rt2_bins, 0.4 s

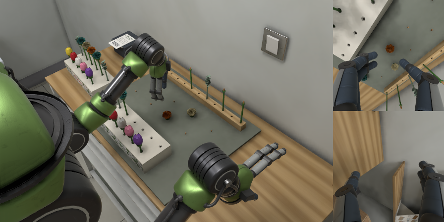R 521 -258 234, 88 -6 -47, 47 5 88, 126, tips 0 -75 146, 12 74 147, -12 74 147. L 570 235 162, -1 0 -100, 82 58 -1, 48, tips 0 33 145, 12 -32 147, -12 -32 146. Base. Camera 103 -487 909, 39 59 -70, 78 -62 -8

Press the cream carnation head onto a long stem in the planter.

0 128 128 128 128 128 128 0 128 128 128 128 128 128 128 128 128 174 99 87 128 128 128 156 128 128 128 128 128 128 128 128 128 128 128 128
